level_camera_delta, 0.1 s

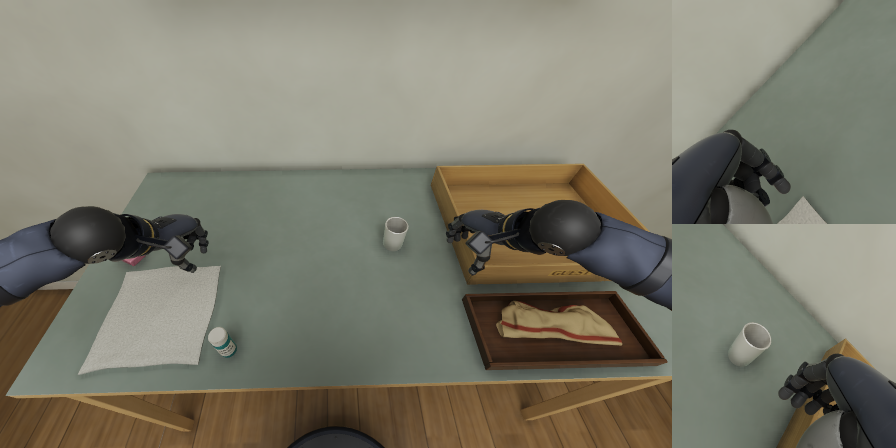R 260 481 344, 0 100 1, -22 0 97, 65, tips 15 7 124, 21 87 126, 4 87 125, -13 88 122, -27 89 109. L -280 481 333, 0 100 0, -19 0 -98, 17, tips 15 -24 124, 15 -69 126, 6 -44 74, -10 -41 66, -21 -39 60. Base. Head 0 49. Camera 673, 0 75 66, 100 0 0

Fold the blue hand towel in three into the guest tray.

R500500500500500500501t500500500i500499500m500499500r500499500l500501500 L500500500500500500501t500500500i500500500m500500500l500500500 B500500488
